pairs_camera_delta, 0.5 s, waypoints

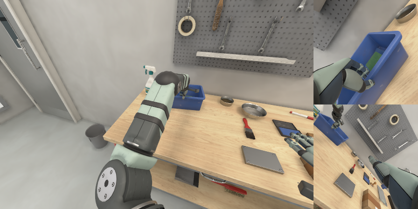R 394 169 339, 15 57 81, 39 -79 48, 25, tips 46 87 63, 23 121 81, 4 128 86, -15 123 80. L 189 -54 845, 2 76 65, -27 63 -73, 8, tips 13 -26 104, 17 -48 105, 3 -47 105, -11 -46 102. Camera 582, 0 -80 -60

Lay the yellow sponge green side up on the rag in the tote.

R: position x=+0 y=+0 z=+0 rotation rx=+0.0 ry=-0.4 rz=-0.1 grip=-1 thumb thumb_x=+1 thumb_y=+0 thumb_z=-1 index index_x=+0 index_y=+0 index_z=+0 middle middle_x=+0 middle_y=-1 middle_z=+1 ring ring_x=+1 ring_y=-1 ring_z=+1 | L: position x=+0 y=-1 z=+2 rotation rx=-0.4 ry=-0.2 rz=+0.1 grip=-8 thumb thumb_x=-1 thumb_y=-14 thumb_z=-4 index index_x=+0 index_y=+7 index_z=-3 middle middle_x=+0 middle_y=+2 middle_z=-2 ring ring_x=+0 ring_y=+1 ring_z=+0
